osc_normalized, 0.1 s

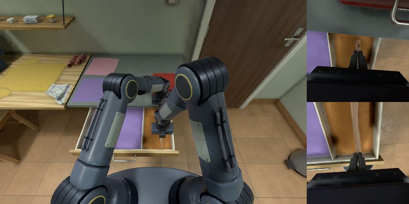R 363 -46 814, 0 0 -100, 0 -100 0, 2. L 558 -46 813, 0 0 -100, 0 -100 0, 3. Base. Head 0 52. Camera 49 0 1536, 61 0 -79, 0 -100 0

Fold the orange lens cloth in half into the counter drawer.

[0.007, -0.046, -0.039, 0.000, 0.000, 0.000, 1.00, -0.004, -0.037, -0.031, 0.000, 0.000, 0.000, 1.00, 0.000, 0.000, 0.000, 0.000, 0.000]
